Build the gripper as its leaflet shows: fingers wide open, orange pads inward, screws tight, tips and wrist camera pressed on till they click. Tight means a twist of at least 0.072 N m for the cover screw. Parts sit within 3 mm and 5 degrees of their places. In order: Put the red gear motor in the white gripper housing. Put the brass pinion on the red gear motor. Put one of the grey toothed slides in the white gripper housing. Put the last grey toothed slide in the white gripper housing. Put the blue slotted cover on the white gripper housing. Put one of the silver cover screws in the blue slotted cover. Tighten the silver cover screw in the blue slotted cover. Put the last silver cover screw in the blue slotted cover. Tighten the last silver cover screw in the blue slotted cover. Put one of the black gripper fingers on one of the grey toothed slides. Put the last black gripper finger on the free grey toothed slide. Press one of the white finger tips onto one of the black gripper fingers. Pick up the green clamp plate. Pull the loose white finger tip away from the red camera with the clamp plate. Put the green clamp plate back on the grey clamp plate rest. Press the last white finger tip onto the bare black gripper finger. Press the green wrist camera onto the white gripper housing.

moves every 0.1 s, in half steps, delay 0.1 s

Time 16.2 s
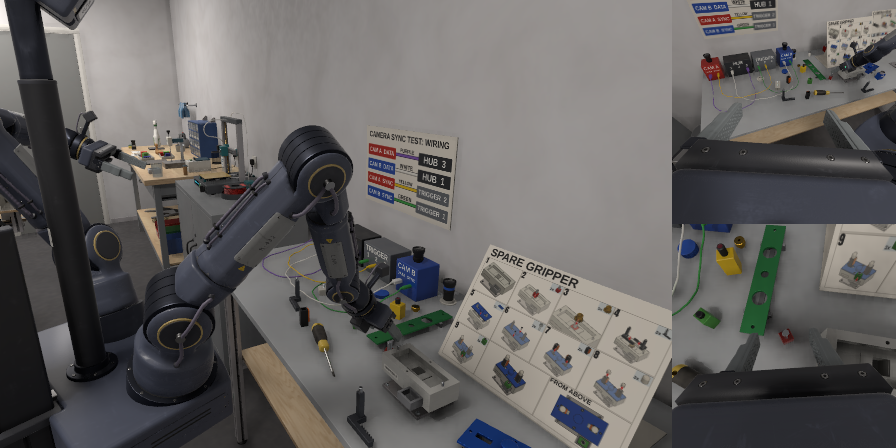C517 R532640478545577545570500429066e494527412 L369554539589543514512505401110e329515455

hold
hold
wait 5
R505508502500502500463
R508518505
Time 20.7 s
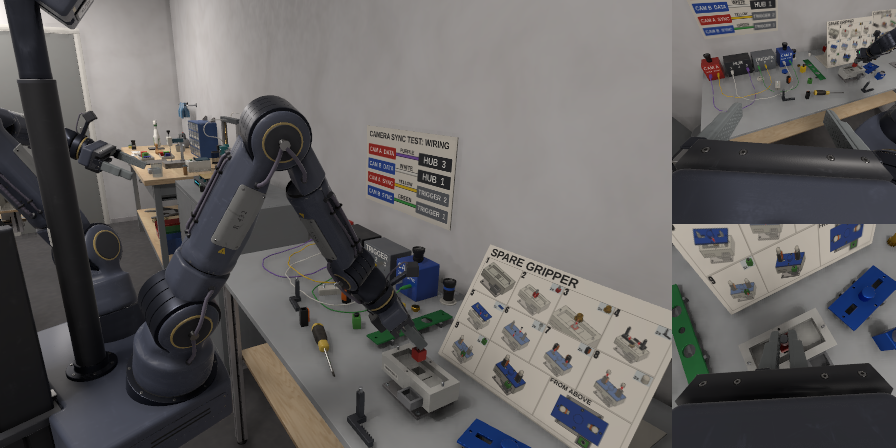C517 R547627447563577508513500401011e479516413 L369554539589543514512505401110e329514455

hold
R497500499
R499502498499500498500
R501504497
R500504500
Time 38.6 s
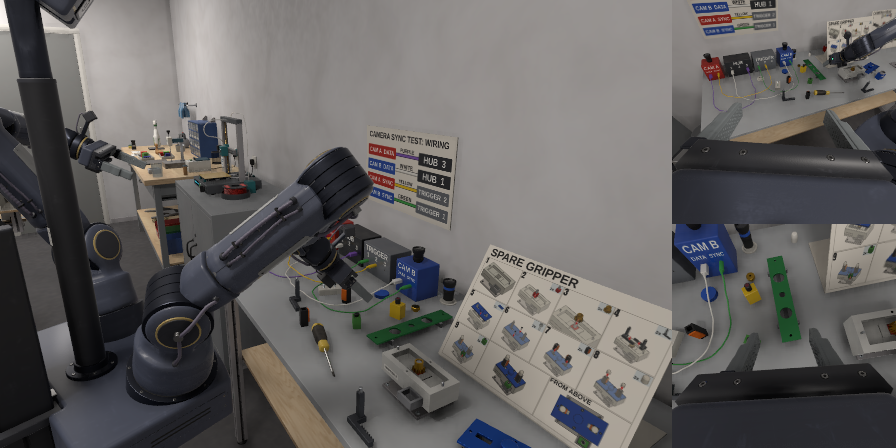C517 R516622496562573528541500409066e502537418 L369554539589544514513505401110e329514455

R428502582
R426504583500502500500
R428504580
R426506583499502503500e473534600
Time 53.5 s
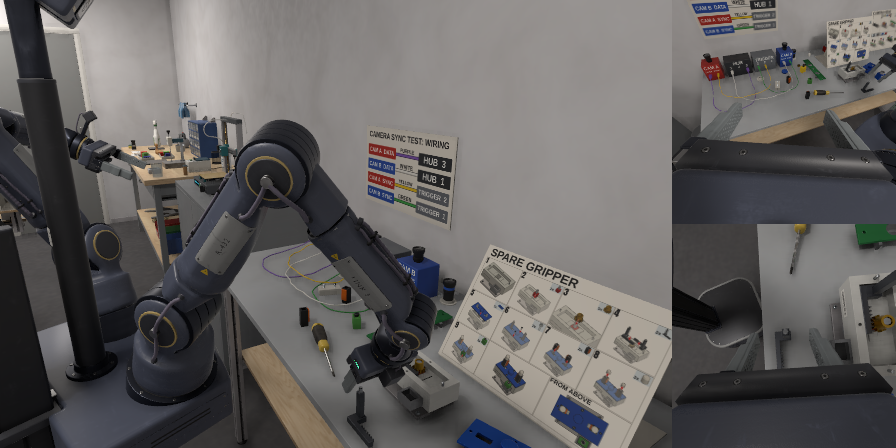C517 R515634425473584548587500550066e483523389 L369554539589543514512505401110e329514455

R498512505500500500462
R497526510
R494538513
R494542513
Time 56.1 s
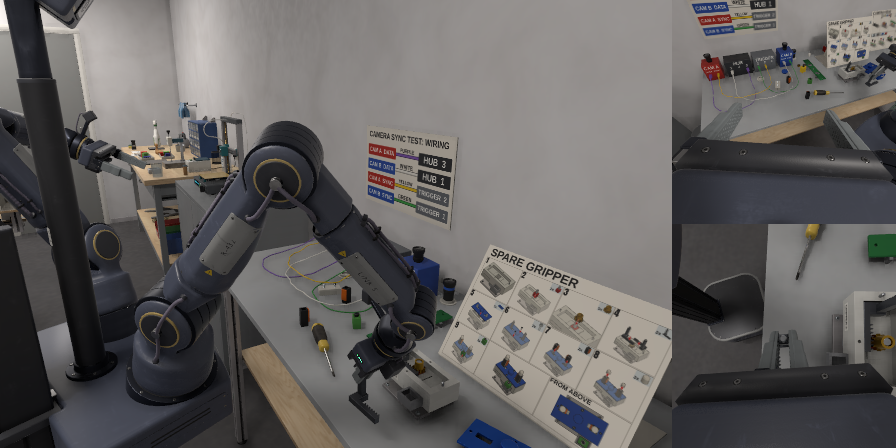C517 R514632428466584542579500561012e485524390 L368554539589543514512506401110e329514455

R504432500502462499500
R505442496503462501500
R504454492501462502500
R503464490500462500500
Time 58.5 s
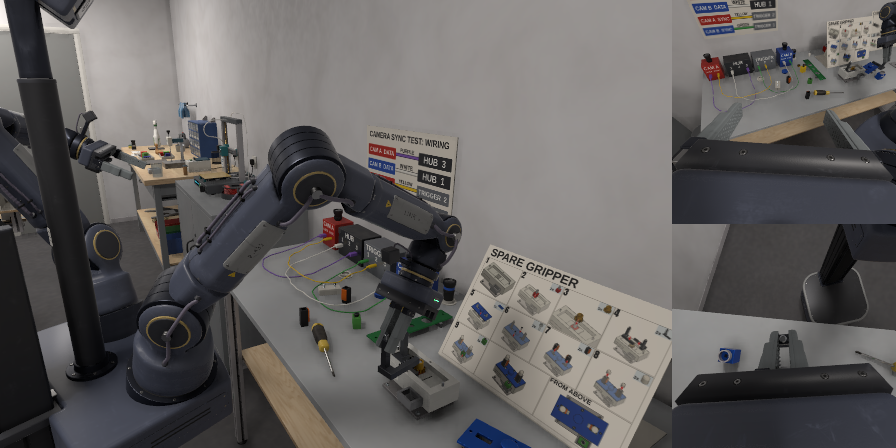C517 R524612418459584463433500574012e491527399 L369554539589543514512505401110e329514455

R530498519500462500500
R531498520500462500500
R531500520500464500500
R531500520499462498500
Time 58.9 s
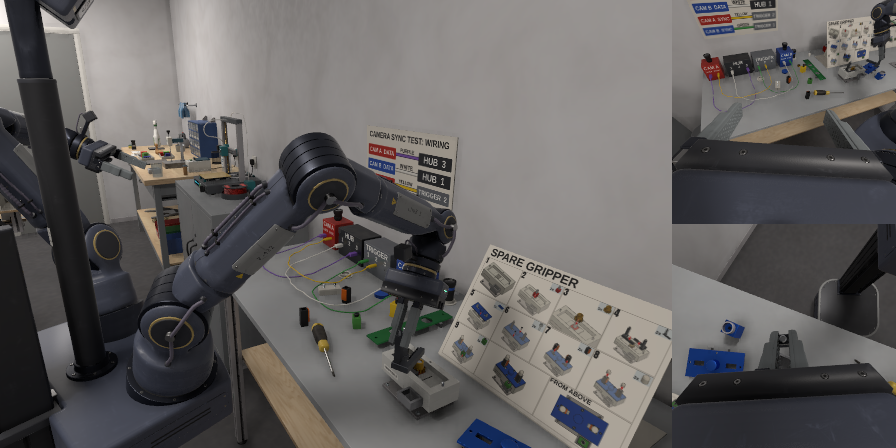C517 R531612422471583453415499553012e495529403 L369554539589544514512505401110e329514455

R532500522499462498500
R532500522500464500500
R531500520500462500500
R530500519502464499500e508508505
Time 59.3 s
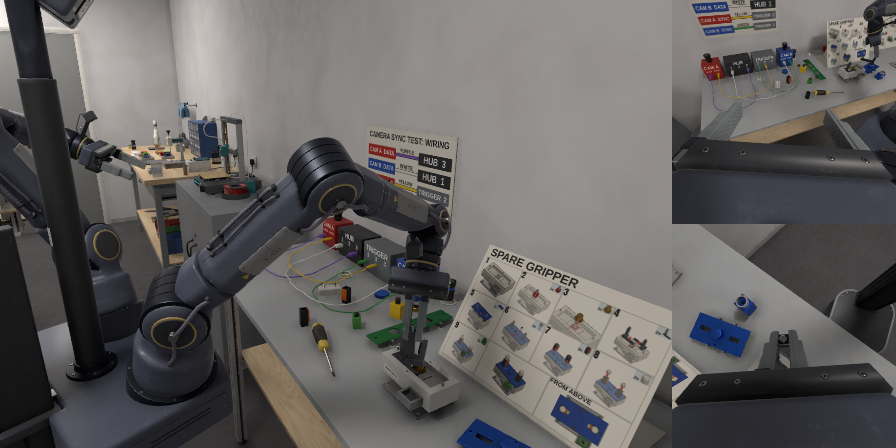C517 R538613427484583447404500528012e497531407 L369554539589544514513505401110e329514455

R530502519502462499500
R529504515500462500500
R527504515499462498500
R525506514499464498500
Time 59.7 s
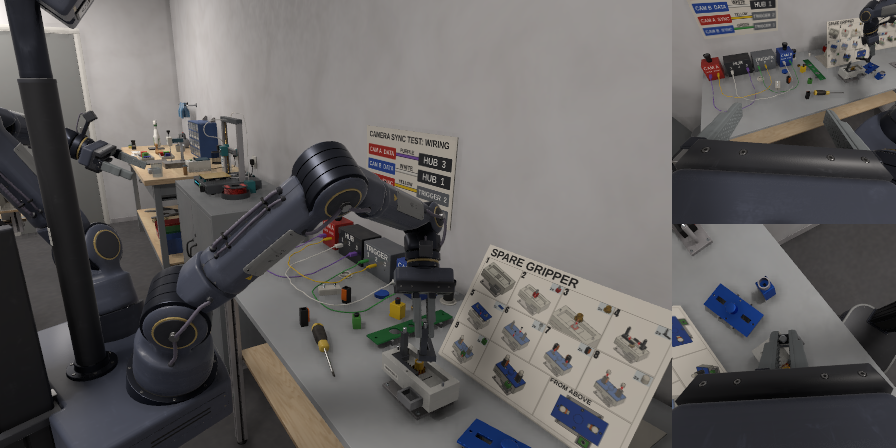C517 R545614431499584445400499501012e499533408 L369554539589544514512505401110e329514455

R522508513500464500500
R521512509500462500500
R519516506500462500500
R516518503500462500500
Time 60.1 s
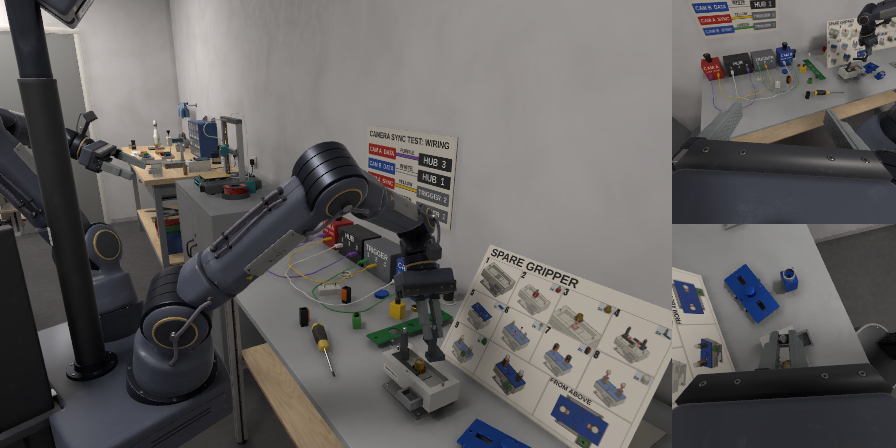C517 R550616433514583447404500474012e499533409 L369554539589544514512505401110e329514455

R511518500502468499500
R508520499502472499500
R506522500500480500500e505508490
R503520501500490500500
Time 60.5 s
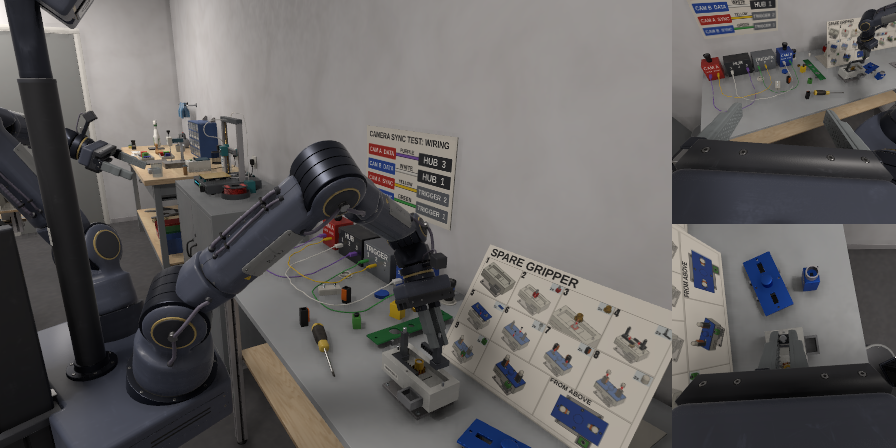C517 R552621434526584452412500453012e499532407 L369554539589544514512505401110e329514455

R500512500500496500500
hold
hold
hold
hold
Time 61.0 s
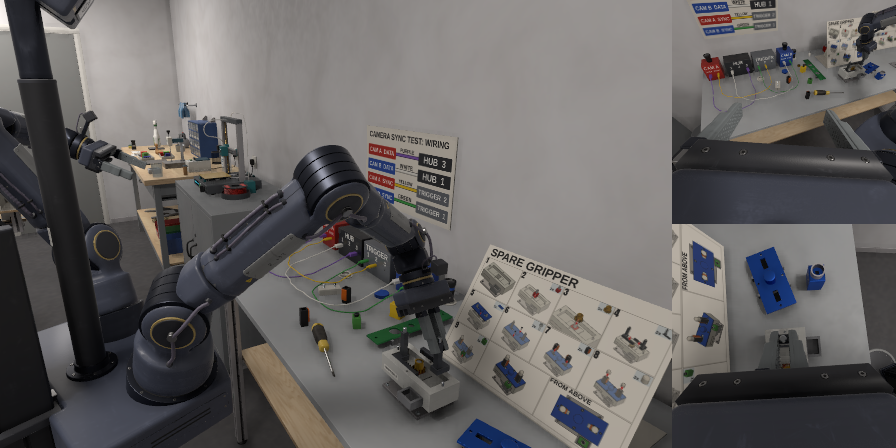C517 R553624434527584452413499450012e500534406 L369554539589544514512505401110e329514455

hold
R500500500
R502502499
R502504499
R499508498
R497510499501500497500
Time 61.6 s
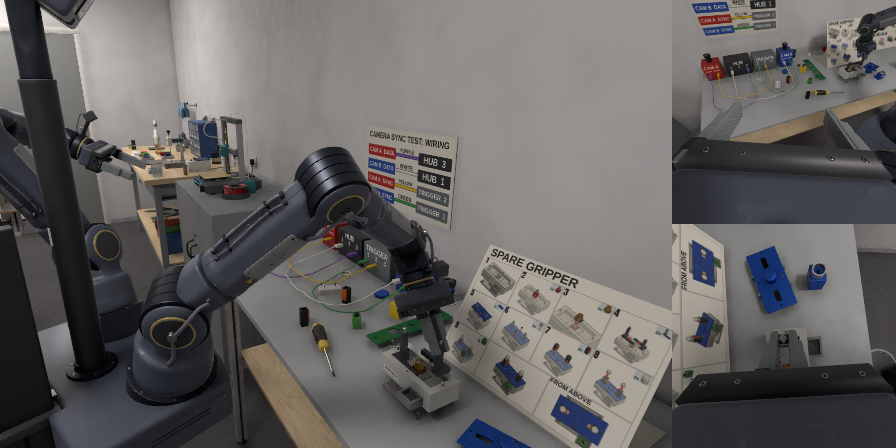C517 R553625434527584452413499450012e500535406 L369554539589544514512505401110e329514455

R496510500
R496508500
R495508498
R497508497
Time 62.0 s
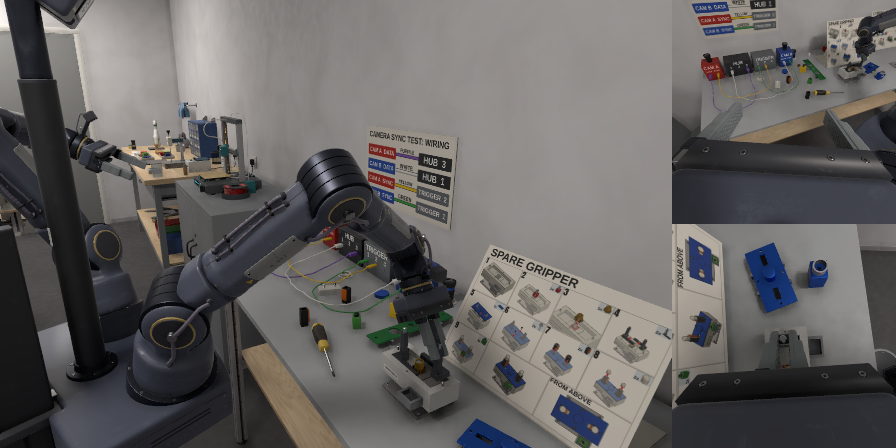C517 R553627434528584453413500450012e501535407 L369554539589544514512505401110e329514455

R497506499
R500506500
R501508502
R501508502
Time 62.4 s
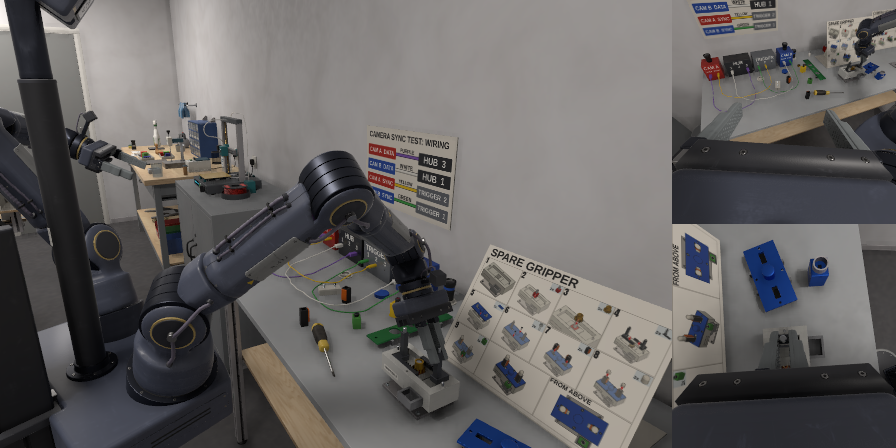C517 R553629434528584452413500450012e502536407 L369554539589544514512505401110e329514455

R500508500
R500508500
R500508500
R498506501
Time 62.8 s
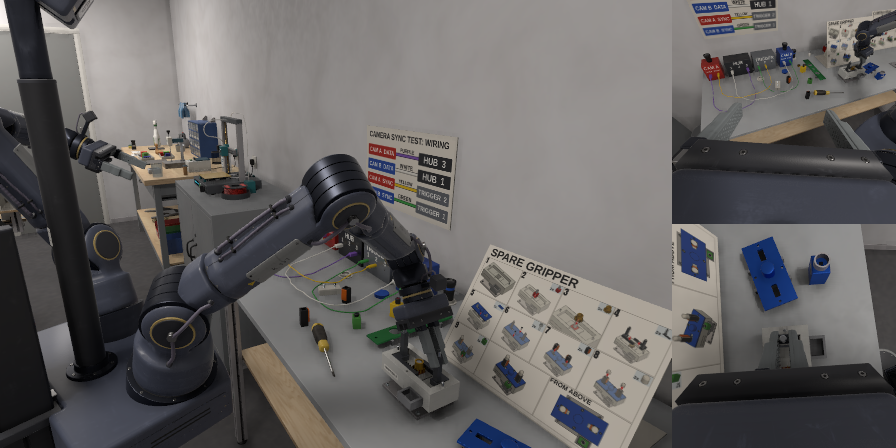C517 R553632434527583452413500450012e503537408 L369554539589543514512505401110e329514455

R498506501
R498498501500500500500
hold
hold
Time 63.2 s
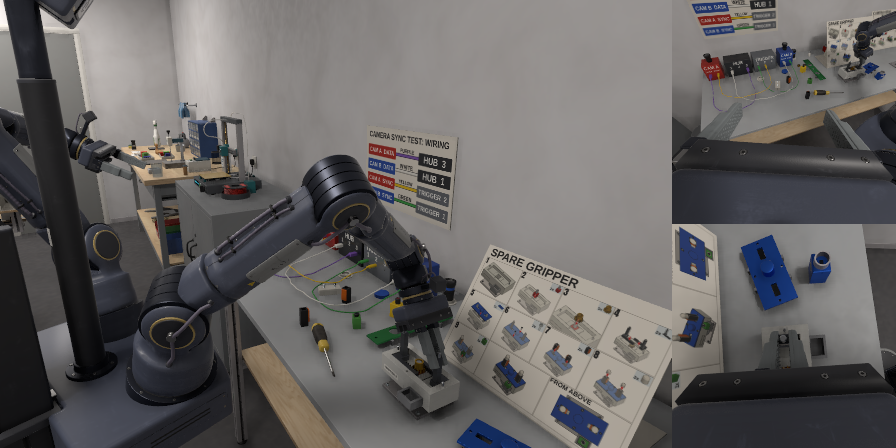C517 R553632434527584452413500450012e503538408 L369554539589543514512505401110e329514455

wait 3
R500498500500500500515
R500498500500500500513
hold
hold
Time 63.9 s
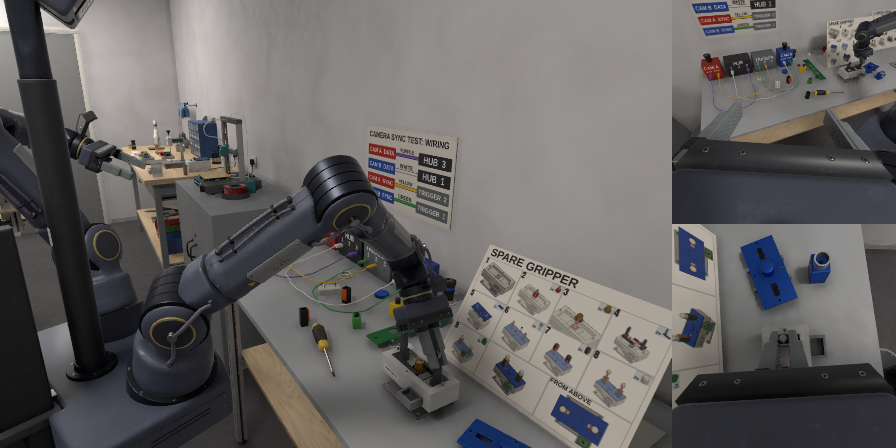C517 R553632434527584452413500450014e503538408 L369554539589543514512505401110e329514455

hold
hold
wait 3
R497496499
R497478499
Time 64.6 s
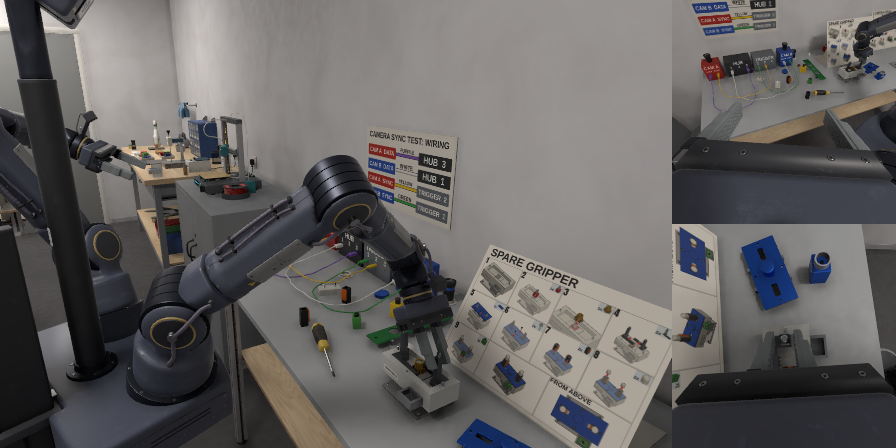C517 R553632434527584452413500450025e503538408 L369554539589544514512505401110e329514455

R500460496500498500500
R514454480499490498500
R527462462497482497500
R539482445494472496500
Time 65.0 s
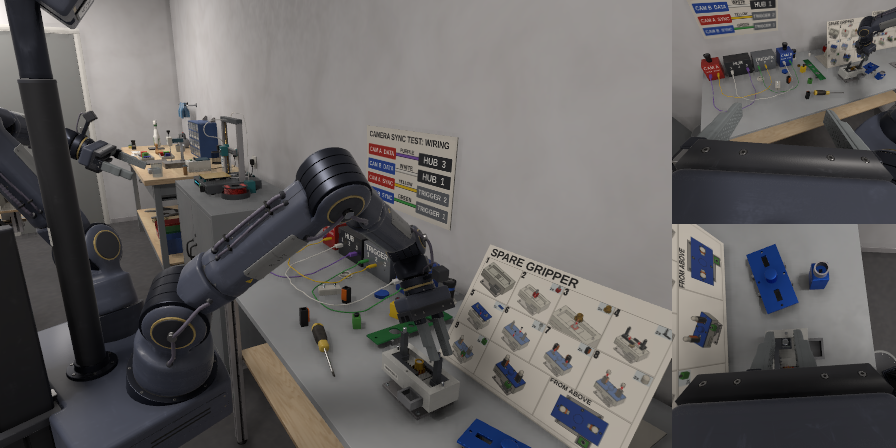C517 R554626432529583453415500448025e500534406 L369554539589543514512505401110e329514455

R549498432494466496500
R552508427494464496500
R552510427493464494500e486496458
R548524433495464493500
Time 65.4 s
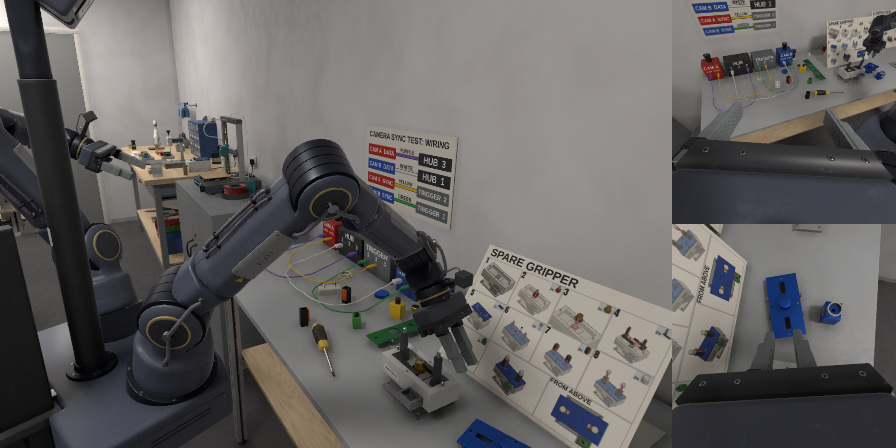C517 R564624419541581458429500430025e496531399 L369554539589543514512505401110e329514455

R545542438495466493500
R534558455498476494500
R521564471499484496540
R510556486499492498540
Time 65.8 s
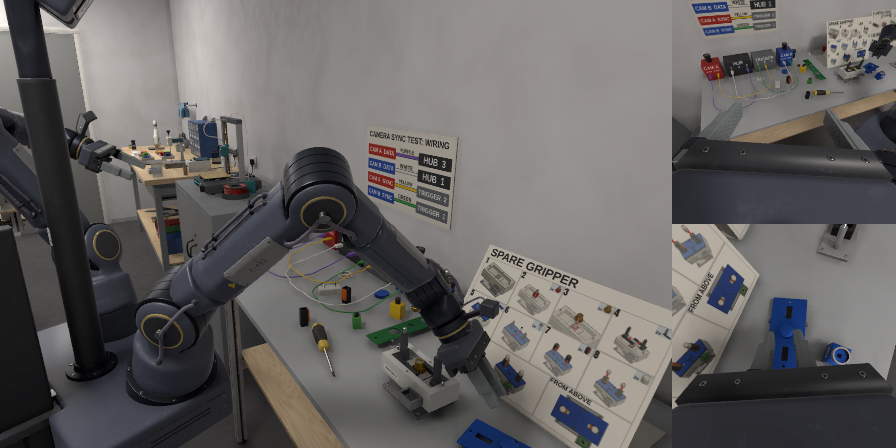C517 R574632407553577466446500416025e497534393 L369554539589543514512505401110e329514455

R502538495499496498540
R499516498499500498540
R497504499500500500540
R498498501500500500529
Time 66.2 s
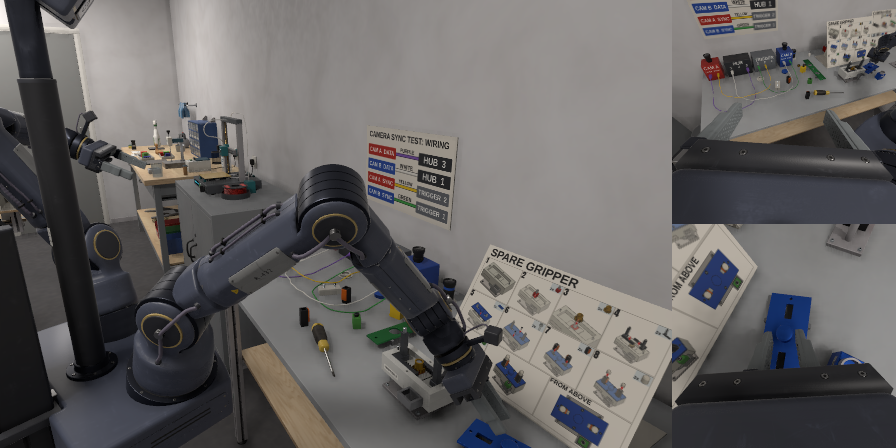C517 R575641405555577467450500414037e501539392 L369554539589544514512505401110e329514455

hold
hold
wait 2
R505508496500500500478
R511520494
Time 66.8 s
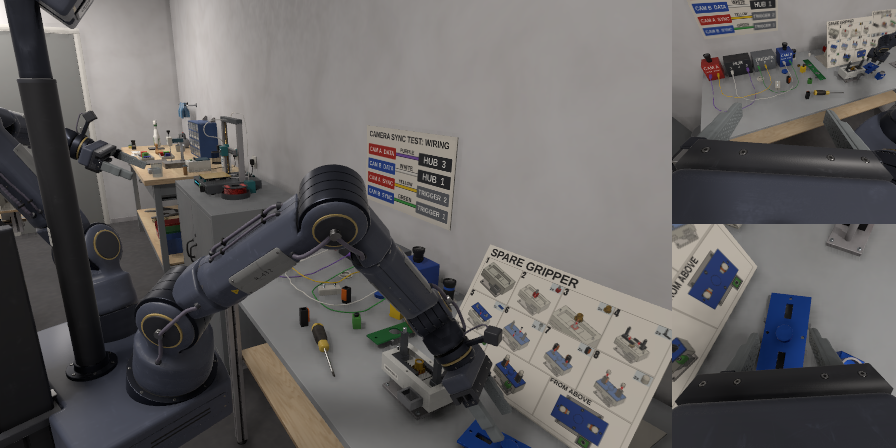C517 R575641405555577467450500414066e501539392 L369554539589543514512505401110e329514455

R514530493e517528494
R514534493e519532493
R512532493
R507526495
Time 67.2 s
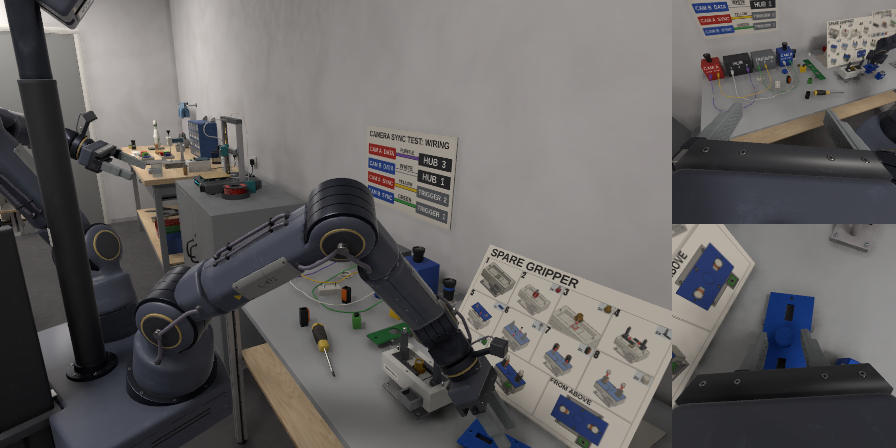C517 R578647403555577467450499414044e504544391 L369554539589544514512505401110e329514455

R503516497
R501510497
hold
hold
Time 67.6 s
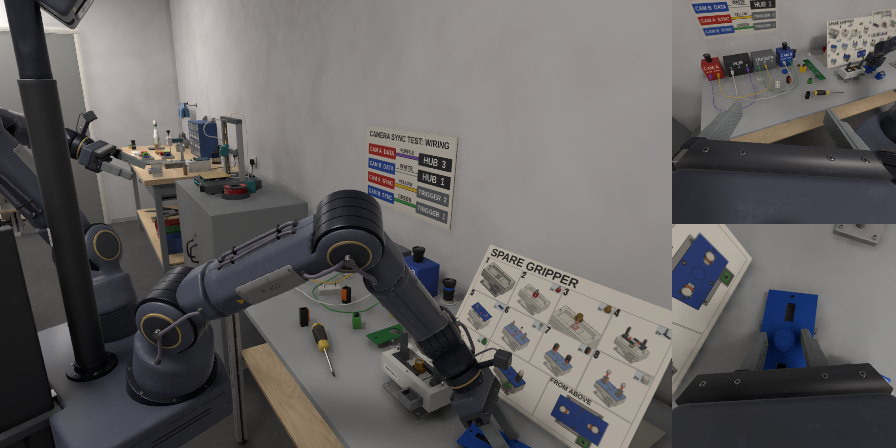C517 R580652403555577467450500414044e506547392 L369554539589544514512506401110e329514455

hold
R498498501
R498498501502500499460
R498498501502500499460
R500498500500500500460
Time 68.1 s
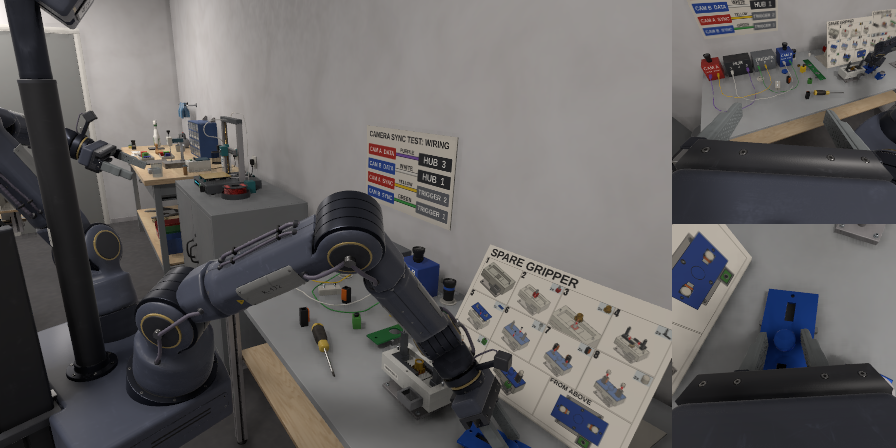C517 R580652403555577468450500414044e506547392 L369554539589544514512505401110e329514455

hold
hold
R497498499500500500468
hold
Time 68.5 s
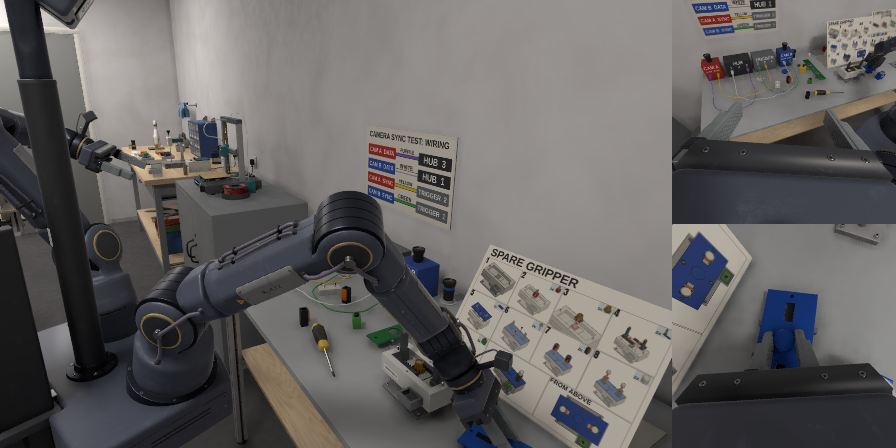C517 R580652403555577468450500414028e506548392 L369554539589544514512505401110e329514455

hold
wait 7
R498478501
R497452499499502498500
R496424500499504498500
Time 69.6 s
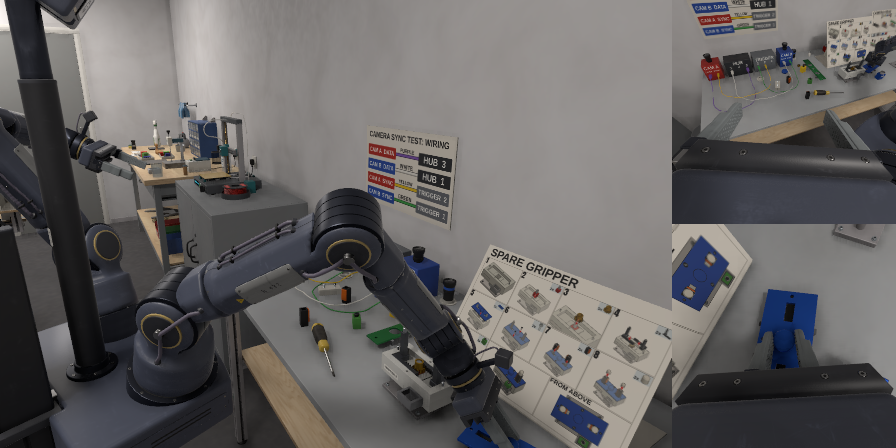C517 R580649403555577468450500414028e506547392 L369554539589544514512505401110e329514455

R491408499500506500500
R482398492500510500500e451442495
R468396484500516500500e444440493
R444410470500524500500e440440495
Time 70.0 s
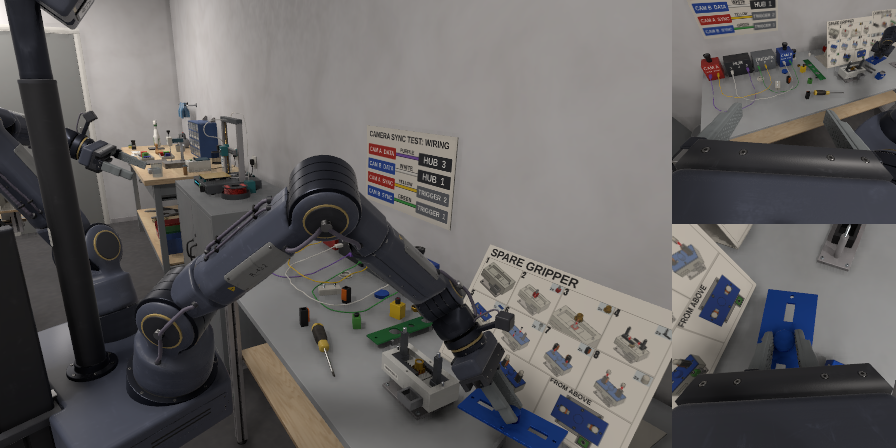C517 R577630401554577464445500417028e497535391 L369554539589544514512505401110e329514455

R428424461500530500500
R425424460500530500500
R434416465500528500500
R445416472500524500500
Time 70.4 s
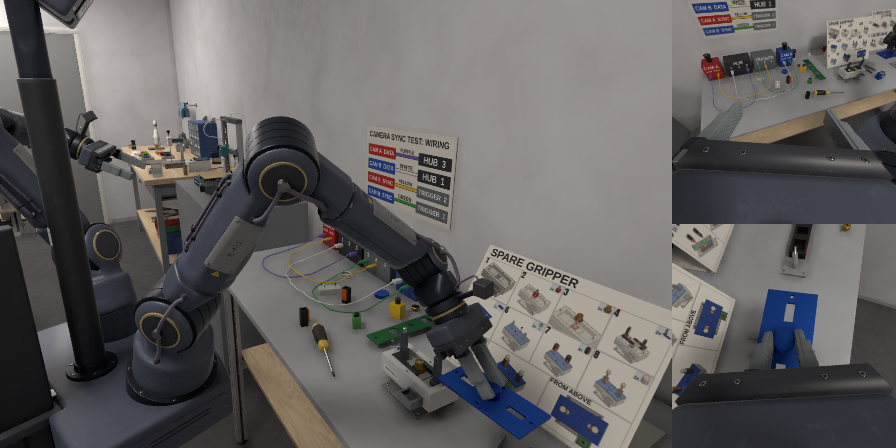C517 R564613394546577455429500429028e484523391 L369554539589544514512505401110e329514455

R455428476501520502500
R470446481499514503500
R481464488498510501500
R489482493
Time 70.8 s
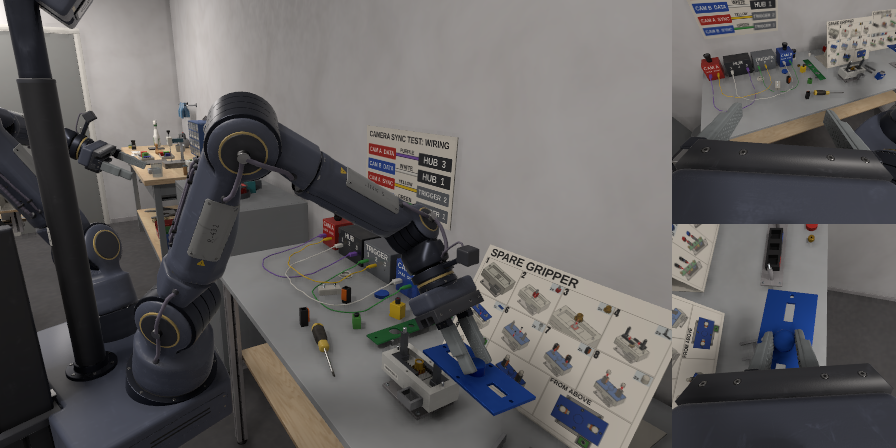C517 R555600389539577449421499439028e472515392 L368554539589543514512505401110e329514455

hold
hold
R500498500
B500501500
B503506502
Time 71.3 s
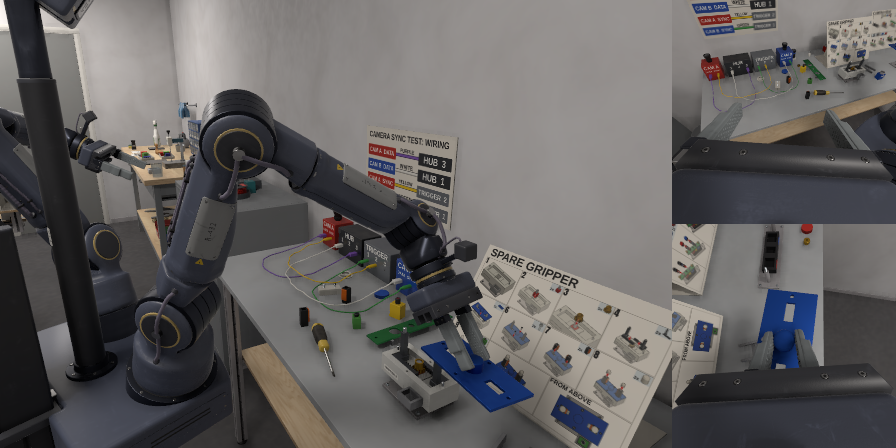C517 R555599389538577449420499440028e470514392 L369554539589543514512505401110e329514455

B509517505
B515529508
B520540511
B524549514
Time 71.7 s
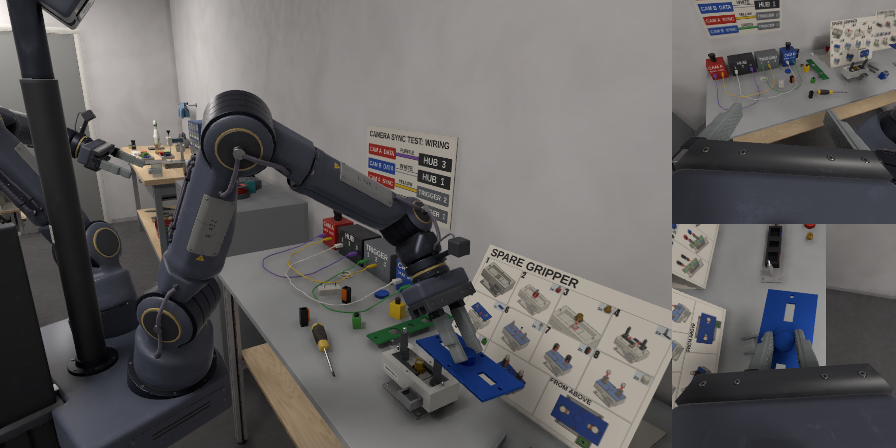C517 R553599397539577449421500439028e468514400 L365554545589544515514506401110e326514462

B527555515
B528557516
B528556516
B526552515
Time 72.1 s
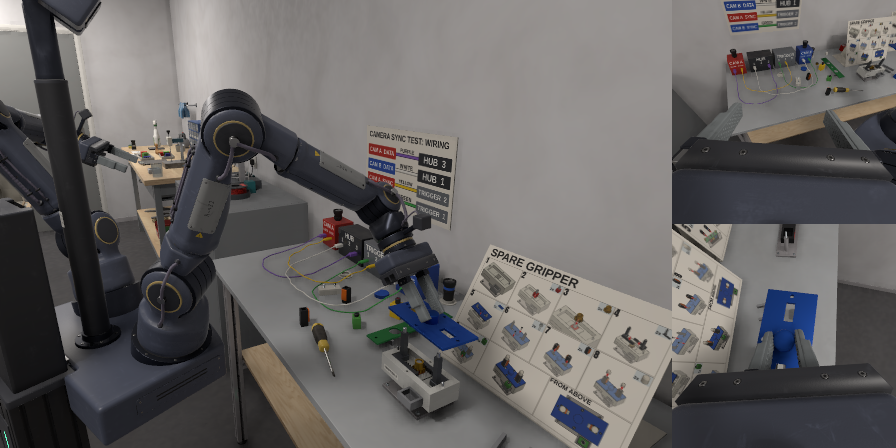C517 R545599428541577451424499435028e460514426 L350554567588543519518505402110e315514482

B523546513
B518538511
B513527507
B507514504
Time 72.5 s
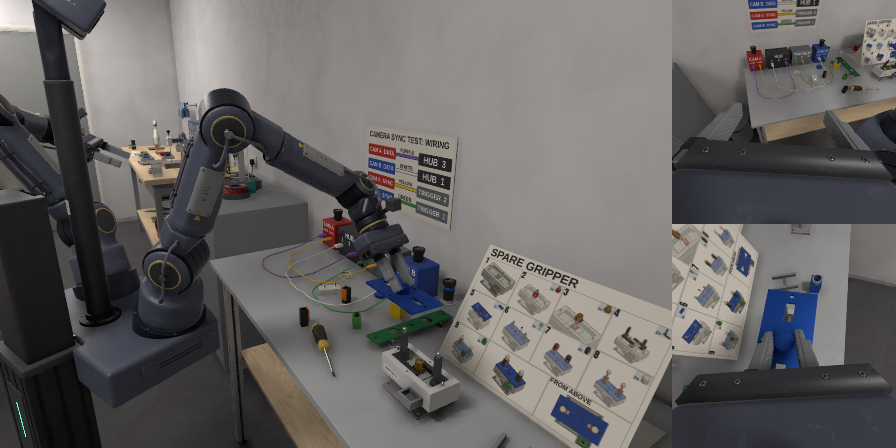C517 R536599455543577452426499432028e452514449 L337555587587543522522505403110e305514499

hold
hold
hold
hold
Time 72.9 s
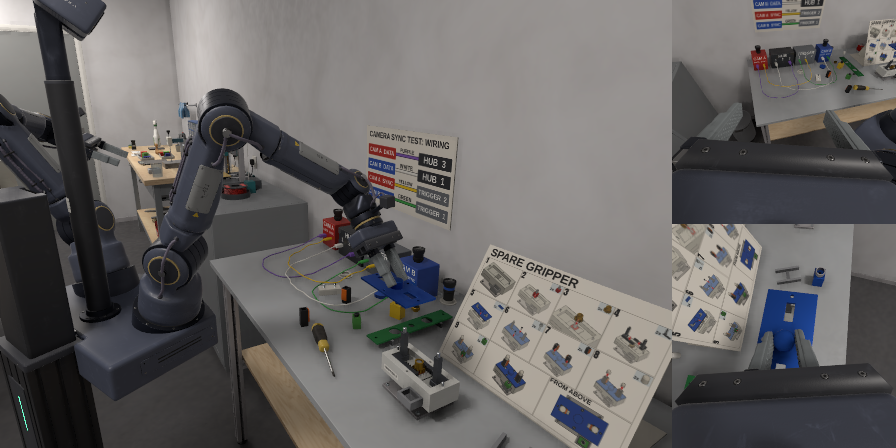C517 R535599458543577453427499432028e450514453 L334554589587543523522506403110e303514502

R496500501
R496512500
R493526498
R494546500500498500500
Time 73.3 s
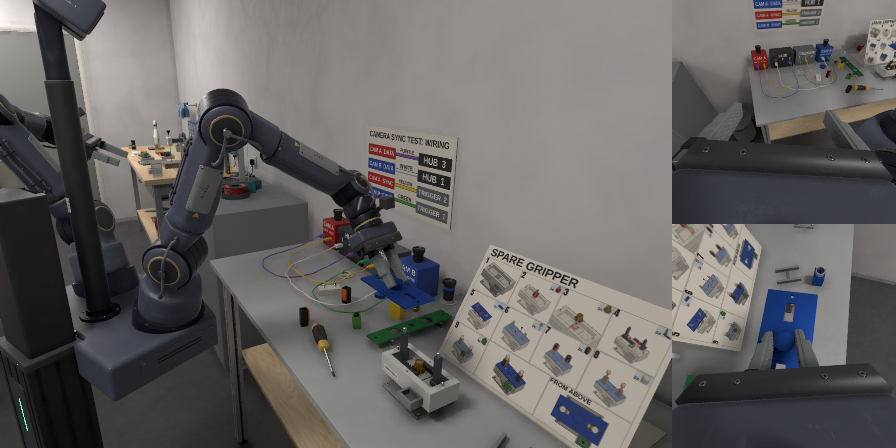C517 R535600459543577453427499432028e451515453 L334554589587543523523505403110e303514502

R496560501
R498562501
R498556501
R496542500
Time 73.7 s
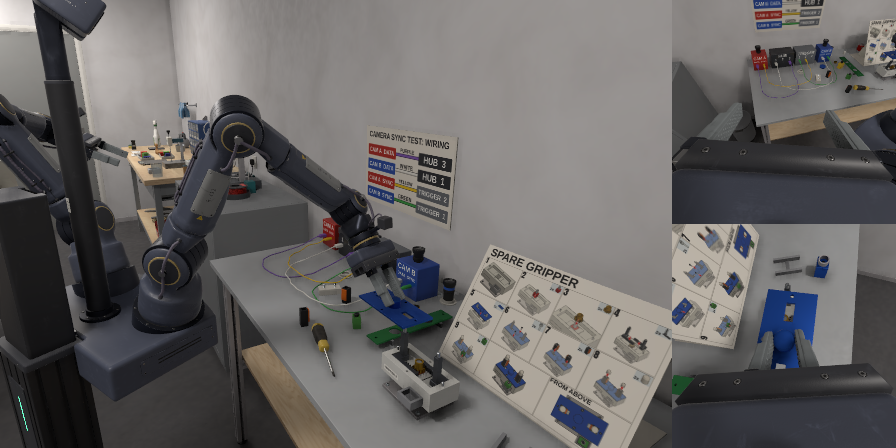C517 R534612459544577453427499431028e457518453 L334554589587543523522505403110e303514502

R496526500
R497512499
hold
hold
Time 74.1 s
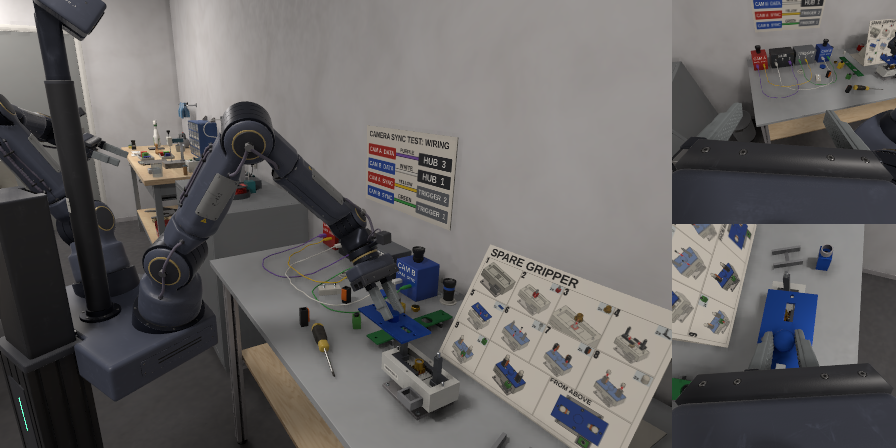C517 R534618459544577453427500431028e461520454 L334554589587543523523505403110e303514502

R498496501
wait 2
R508498488
R521498477
R534500464500502500500
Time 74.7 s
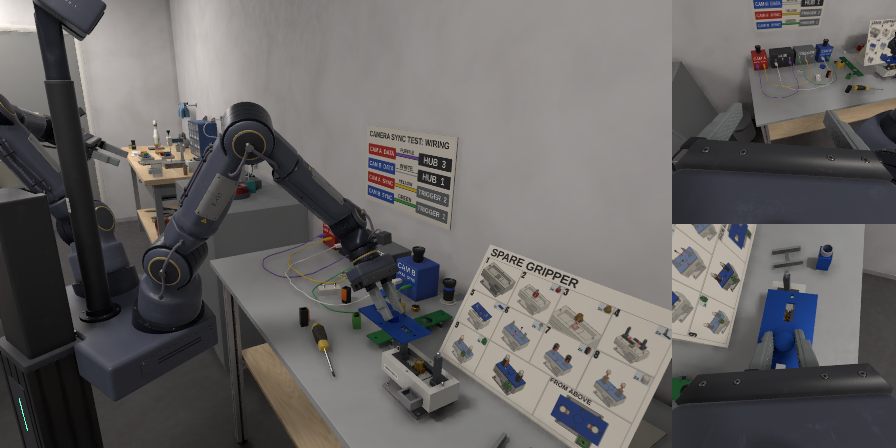C517 R534618458544577453427499431028e461520453 L334554589587543523523505403110e303514502

R542500459
R541498457
R535498461
R526496471
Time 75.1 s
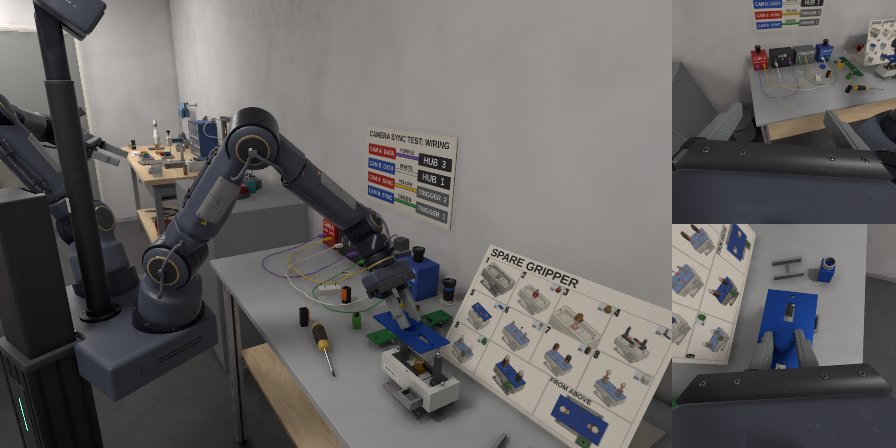C517 R543619450543577453427499432028e463523452 L334554589587543523522505403110e303514502

R517498483
R508498493
hold
hold
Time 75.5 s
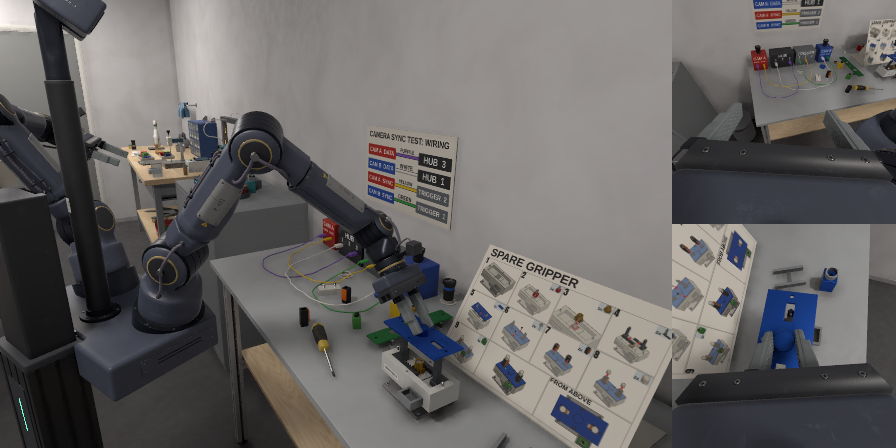C517 R547619445543577453427499432028e465524451 L334554589587543523522505403110e303514502

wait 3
R496498501
R496500501
R497504499499500498500e502504493
R497506499
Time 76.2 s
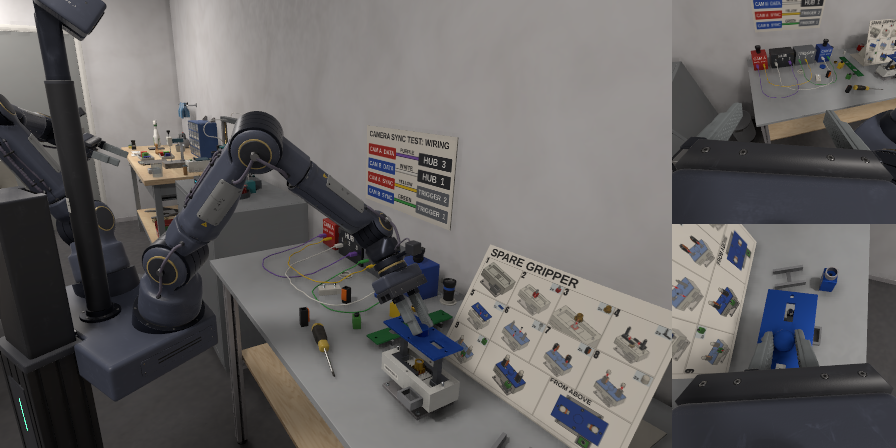C517 R547619445543577453427499432028e465524451 L334554589587543523523506403110e303514502

R497506499
R499508503
R498510501
R498510501
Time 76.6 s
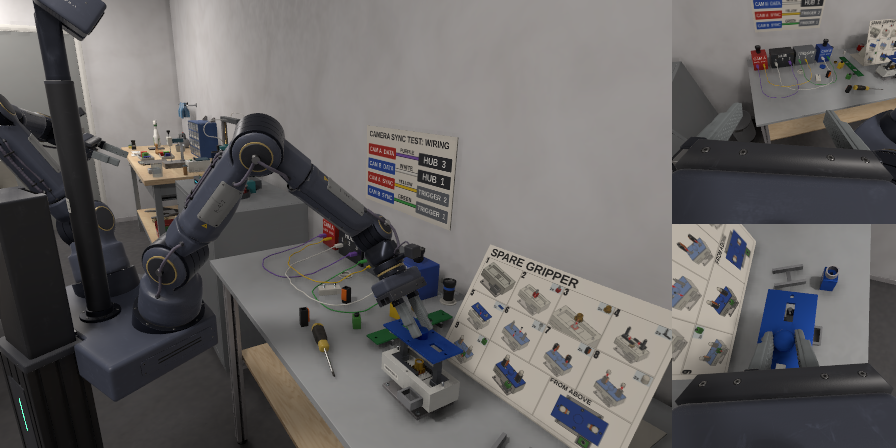C517 R547621445544576453427500432028e466525450 L334554589587543523523506403110e303514502

R498510501
R498510501
R497510499
R497508499
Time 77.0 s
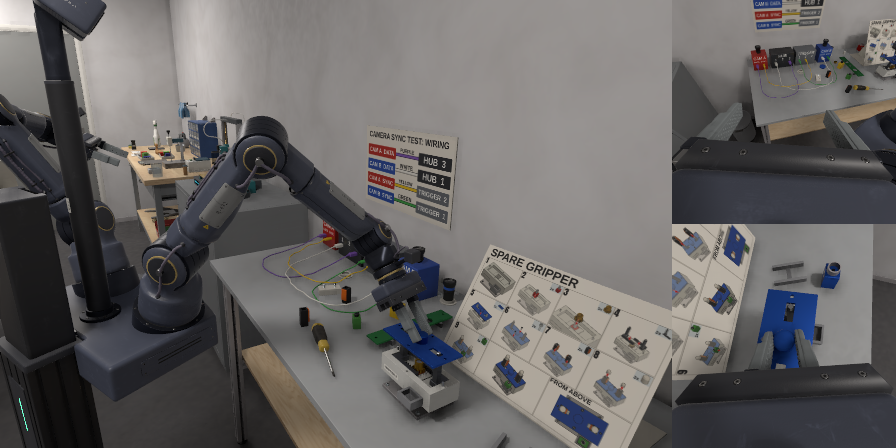C517 R547624445544576453427500432028e467526450 L334554589587543523523506403110e303514502

R498510501
R498510501
R498510501
R498508501
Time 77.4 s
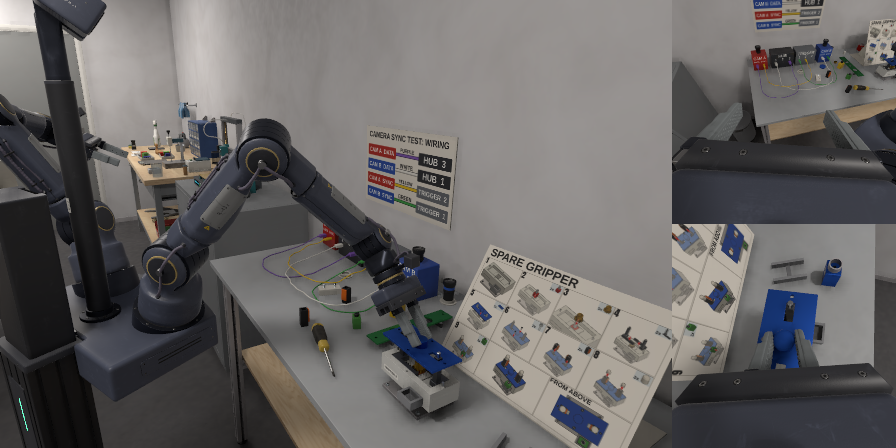C517 R547626445544576453427500432028e469528450 L334554589587543523523506403110e303514502

R498508501
R498510501
R498510501
R498510501
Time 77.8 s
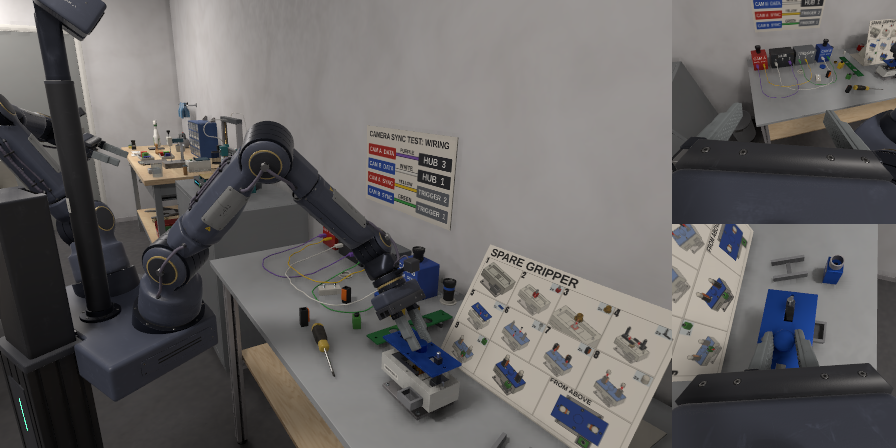C517 R547628445544576453427500432028e470529451 L334554589587543523523506403110e303514502

R497508499
R497508499
R497508499
R498510501
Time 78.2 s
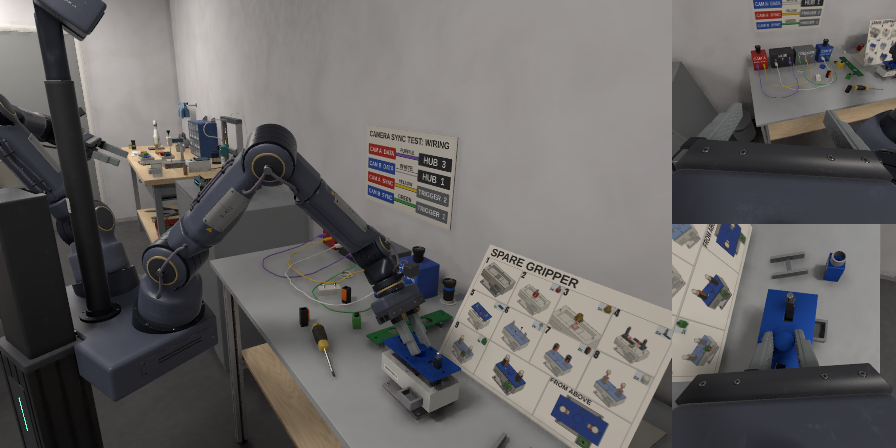C517 R547631445544576453427500432028e471530451 L334554589587543523523506403110e303514502

R498510501
R498508501
R498504501
hold
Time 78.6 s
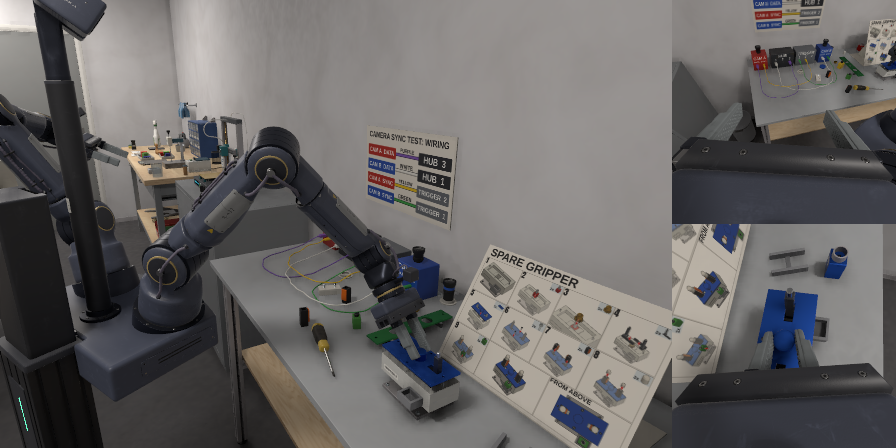C517 R547633445544576453427500432028e473531451 L334554589587544523523506403110e303514502

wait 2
R500498500
R500500500502502499500
R500502500
R498502501
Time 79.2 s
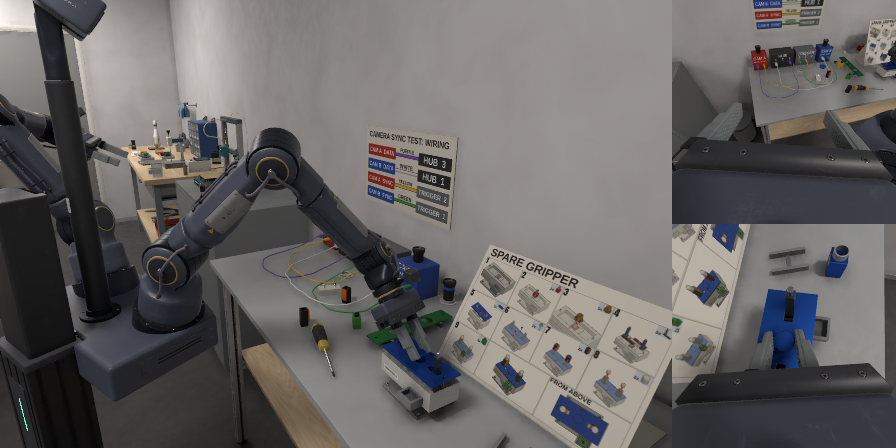C517 R547634445544577453426500432028e473532451 L334554589587543523523506403110e303514502

R498506501
R498510501
R498498501
hold
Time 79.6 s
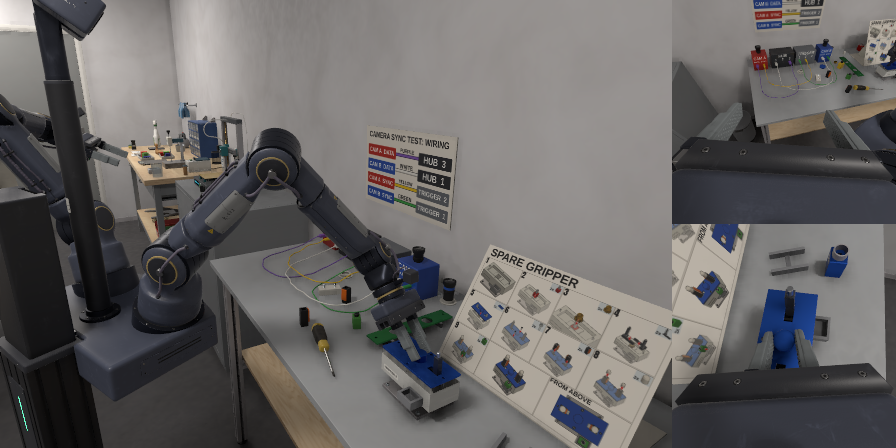C517 R547634445544576452426500433028e473532451 L334554589587543523523505403110e303514502

hold
hold
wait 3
R499496498
R501496497500502500500
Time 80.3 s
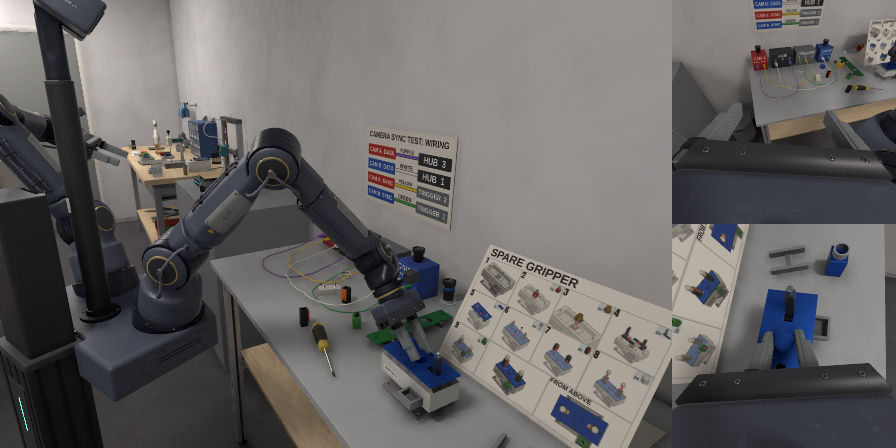C517 R547634445543577453426500433028e473532451 L334554589587544523523506403110e303514502

R499500498
R498506501
R498508501
R498498501
